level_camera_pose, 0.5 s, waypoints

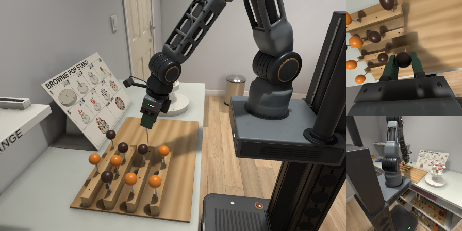R -83 375 610, -31 95 6, 21 1 98, 32. Base. Camera 539, -1 50 86, 100 1 0
R479594402469595506521501598032 B500500500

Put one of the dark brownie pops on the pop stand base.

R467583446470595490466500594030
